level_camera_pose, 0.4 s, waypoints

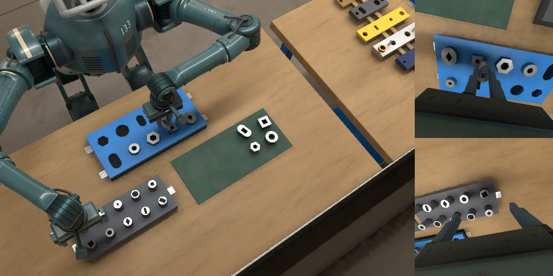R -258 1121 222, 0 100 0, -84 0 -54, 110. L -63 1166 579, 1 100 0, -86 1 -50, 23. Base. Camera 1253, 6 91 41, 100 -6 0
R436780306500600500416500446110 L484791395501600500414501450023 B500500500

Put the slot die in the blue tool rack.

R435780306 L467793401500600500416500446000
